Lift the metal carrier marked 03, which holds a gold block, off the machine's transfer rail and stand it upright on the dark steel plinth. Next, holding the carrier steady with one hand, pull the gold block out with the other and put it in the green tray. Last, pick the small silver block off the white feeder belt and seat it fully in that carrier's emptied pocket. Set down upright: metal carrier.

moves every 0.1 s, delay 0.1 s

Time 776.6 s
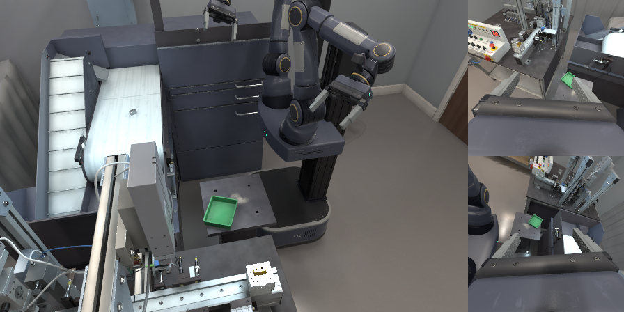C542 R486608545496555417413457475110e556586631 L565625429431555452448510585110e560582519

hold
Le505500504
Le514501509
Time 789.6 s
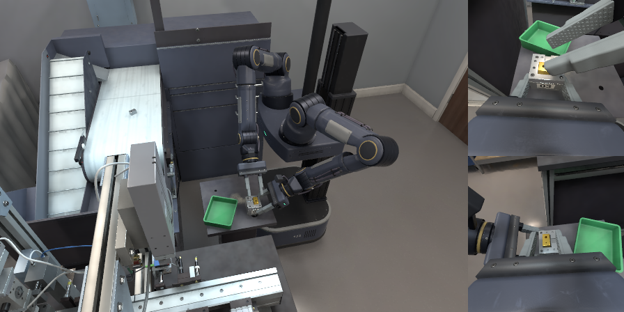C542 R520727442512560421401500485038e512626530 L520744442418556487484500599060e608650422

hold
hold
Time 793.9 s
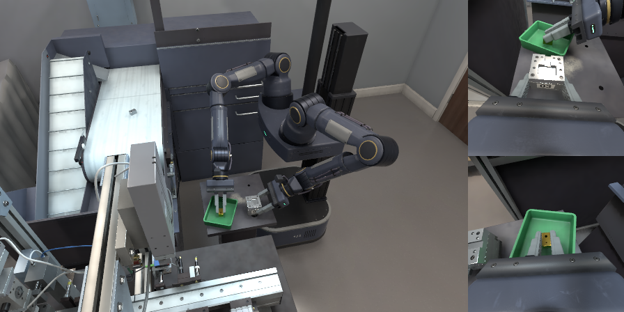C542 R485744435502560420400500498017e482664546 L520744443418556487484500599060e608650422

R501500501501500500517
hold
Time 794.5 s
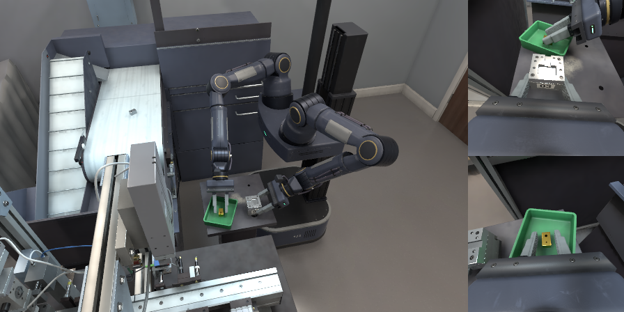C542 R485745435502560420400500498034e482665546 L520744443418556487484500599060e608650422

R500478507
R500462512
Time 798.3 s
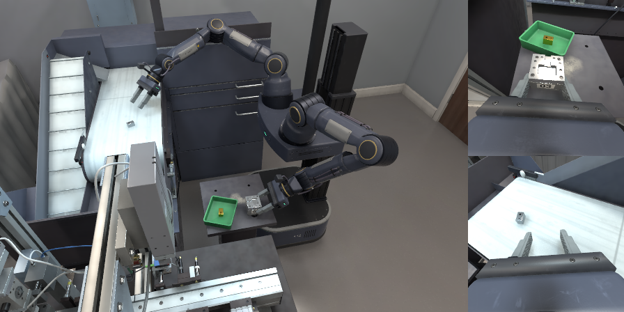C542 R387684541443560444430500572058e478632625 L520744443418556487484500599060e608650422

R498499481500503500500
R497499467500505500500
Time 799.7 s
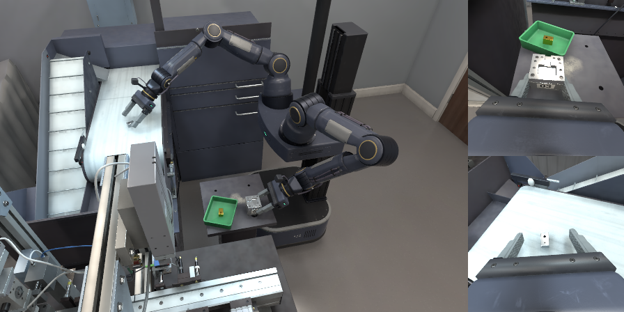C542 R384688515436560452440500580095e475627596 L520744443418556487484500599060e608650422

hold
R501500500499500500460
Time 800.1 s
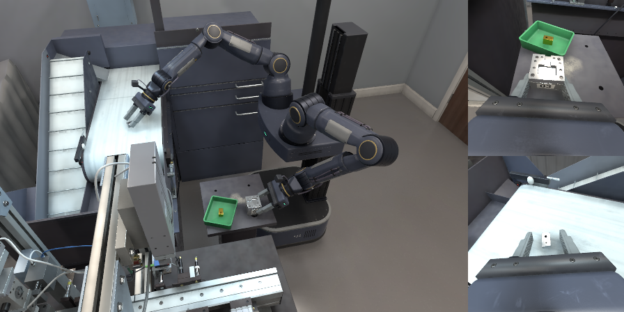C542 R384690514435560453441500581055e475627594 L520744443418556487484500599060e608650422

R501499500500500500460
R500499501500500500460
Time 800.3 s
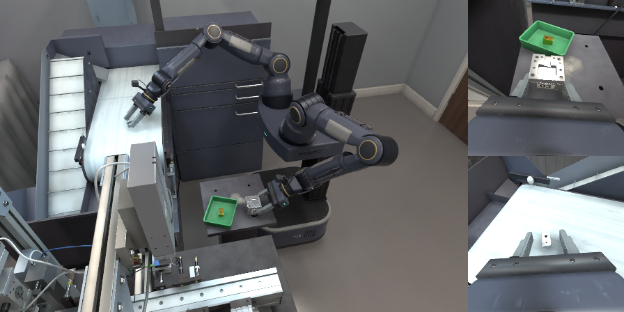C542 R384690514435560453441500581052e475627593 L520744443418556487484500599060e608650422

R500499501500500500460
R501499501500500500470
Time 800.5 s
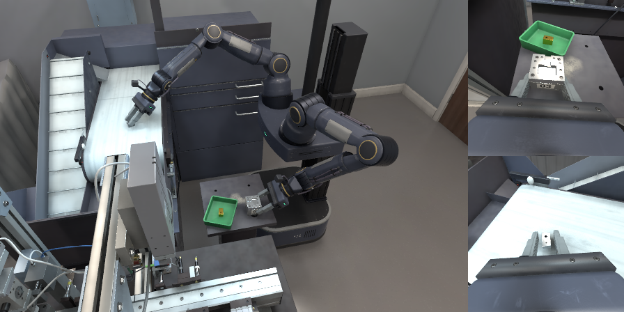C542 R384690514435560453441500581023e474627594 L520744443418556487484500599060e608650422

R501499501
R501498501
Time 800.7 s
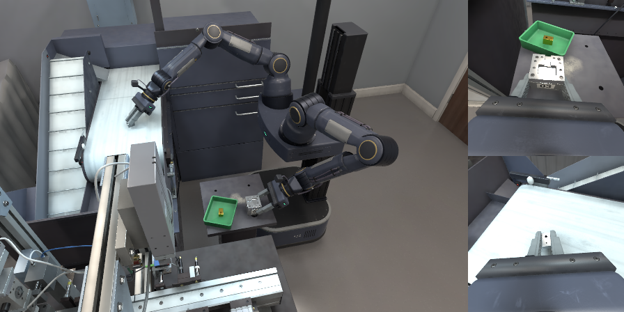C542 R384690514435560453441500581017e474627594 L520744443418556487484500599060e608650422

R501491501
R502482500
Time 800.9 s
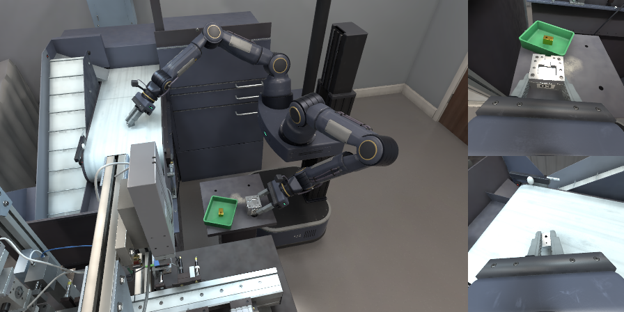C542 R384689514435560453441500581017e474627594 L520744443418556487484500599060e608650422

R508474497e508485499
R514472493
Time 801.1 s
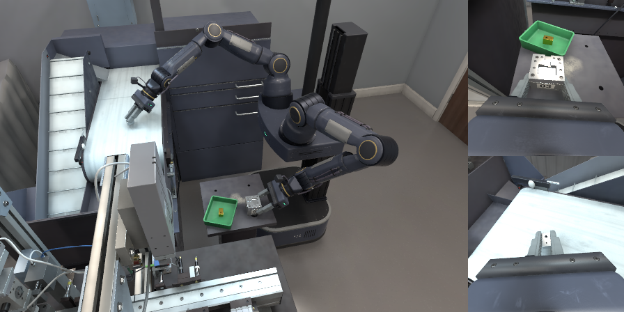C542 R385685514435560453441500581017e475626594 L520744443418556487484500599060e608650422

R514478493
R511486495
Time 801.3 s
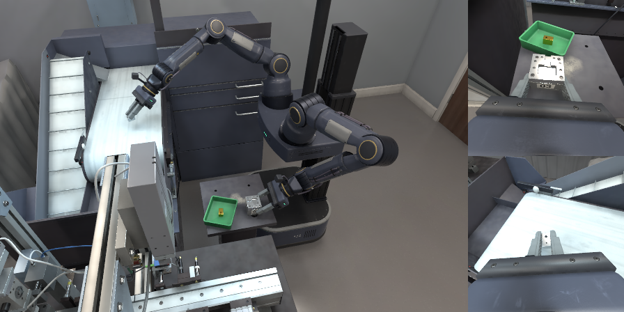C542 R388679512435560453441500581017e477621594 L520744443418556487484500599060e608650422

R506493498
hold
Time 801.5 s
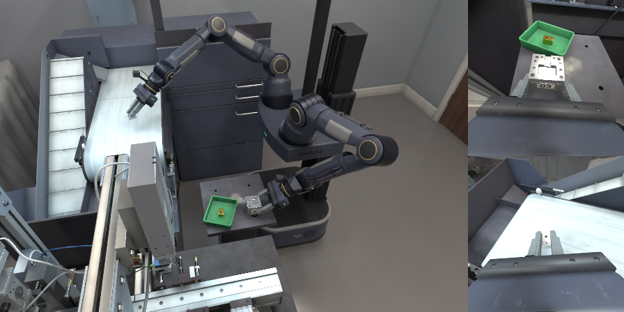C542 R390677511435560453441500581017e479619593 L520744443418556487484500599060e608650422

hold
hold
R510500496500498500500
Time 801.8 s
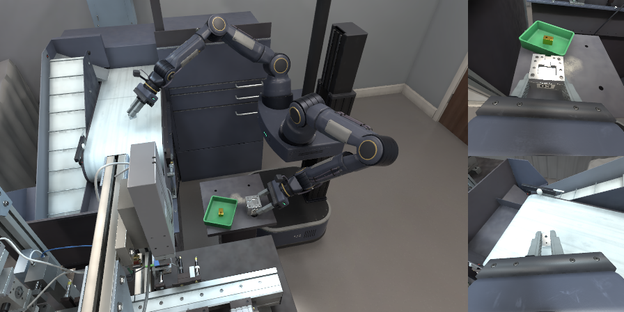C542 R390677511435560453441500581017e479618593 L520744443418556487484500599060e608650422

R521501489500495500500
R534501481500492500500
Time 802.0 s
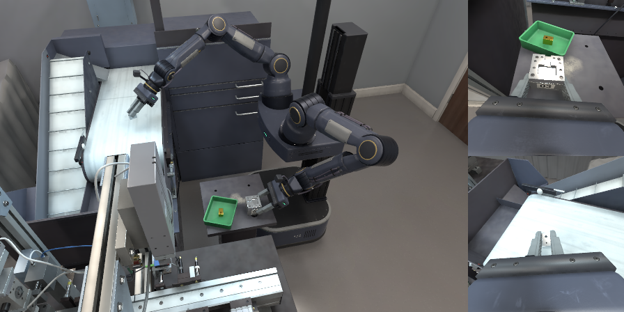C542 R391677511436560453441500580017e479618593 L520744443418556487484500599060e608650422

R544502476500490500500
R550502472500489500500
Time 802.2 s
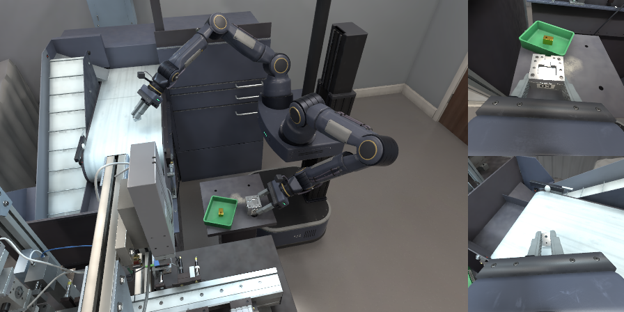C542 R397678507438560449436500577017e481616593 L520744443418556487484500599060e608650422

R551502472500488500500
R552503471500487500500
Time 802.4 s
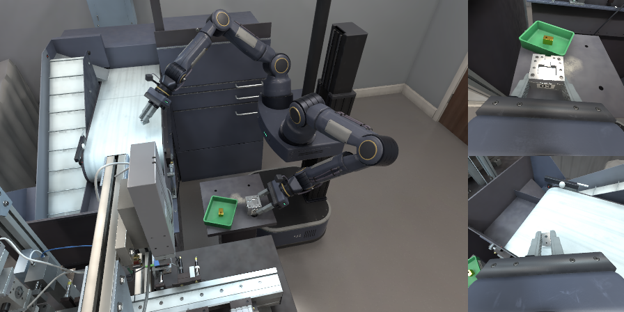C542 R407678501442560445431500572017e484612592 L520744443418556487484500599060e608650422

R551504473500488500500
R552506472500488500500e515484482
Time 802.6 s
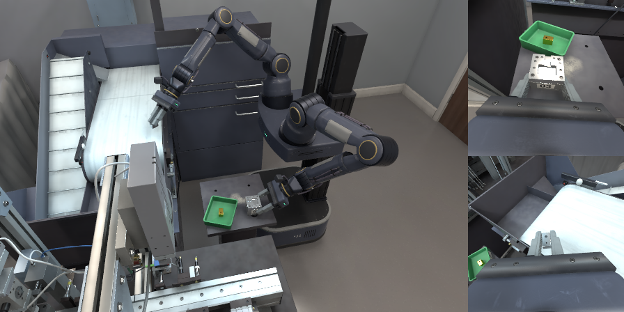C542 R418679496448560440424500565017e486609590 L520744443418556487484500599060e608650422

R553506472500488500500e518483477
R552509472500488499500e523483468
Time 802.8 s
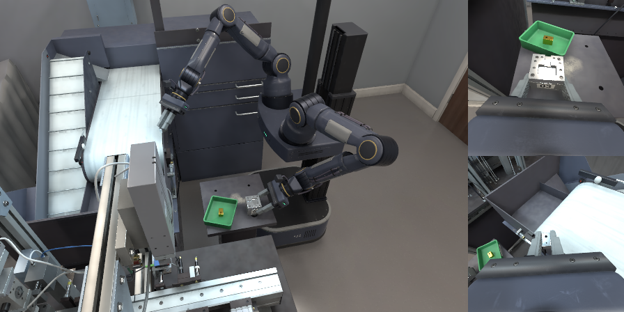C542 R429680490453560436419499559017e490605587 L520744443418556487484500599060e608650422

R552512472500488499500e532481457
R550513473500488500500e535485454
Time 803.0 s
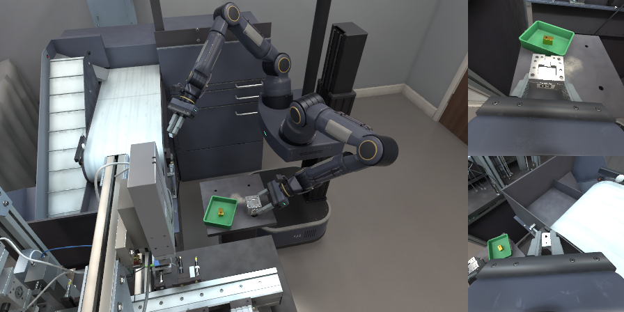C542 R440682484459561432414500552017e494602581 L520744443418556487484500599060e608650422

R551515474500487500500e531492458
R549516475500488500500e523498465
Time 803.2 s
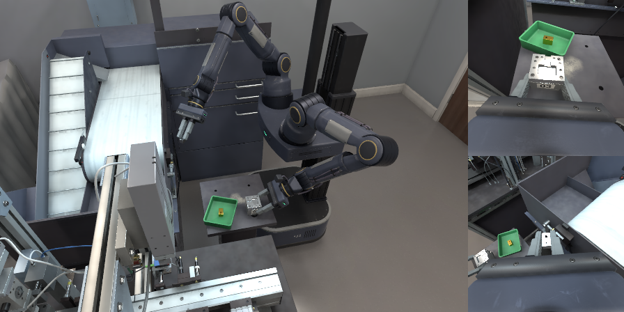C542 R450685478465561428410500544017e502598571 L520744443418556487484500599060e608650421

R549519475500488500500e518502468
R548521475500488500500e515506470
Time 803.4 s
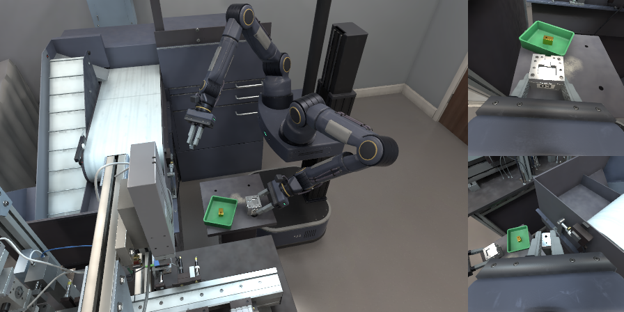C542 R460688473472561426407500536017e507598564 L520744443418556487484500599060e608650421

R548523476500488500500e514509470
R547523476499488500500e513511471
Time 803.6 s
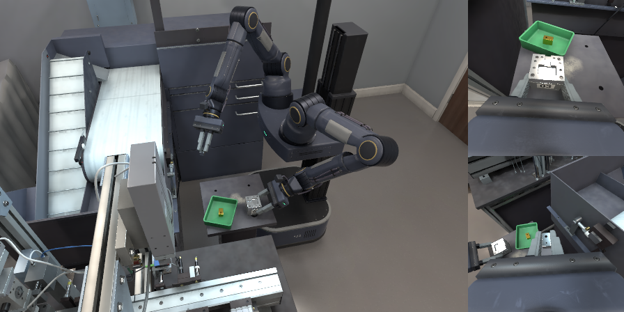C542 R470693468478561424404500528017e511599557 L520744443418556487484500599060e608650421

R548524476499488500500e512513471
R548524476500488500500
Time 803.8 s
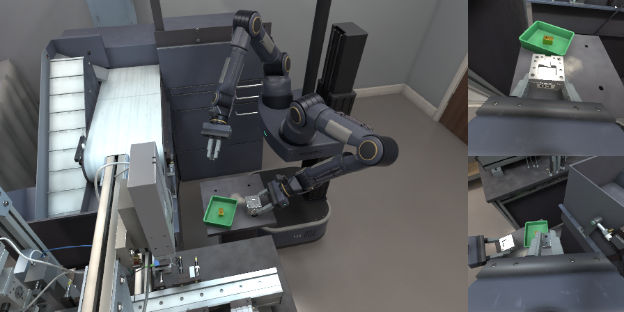C542 R480697463484560422402500520017e514601551 L520744443418556487484500599060e608650421

R548523476500488500500
R548524476500488500500
